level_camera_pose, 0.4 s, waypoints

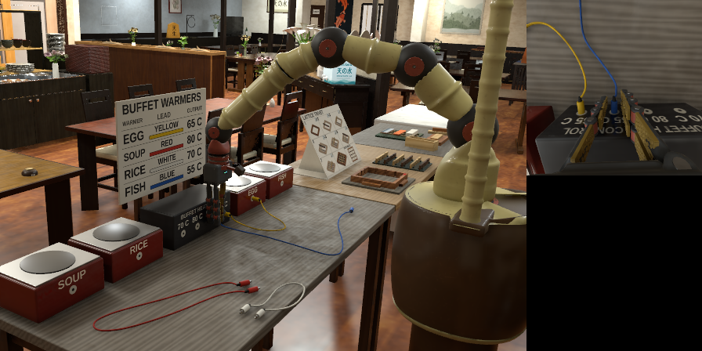R -120 617 1614, 0 100 -1, -48 0 -88, 28. Base. Camera 674, 1 28 96, 100 -4 0
R470654653500600499452500412028 B500500500

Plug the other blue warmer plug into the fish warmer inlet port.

R475644651500600500449500414027
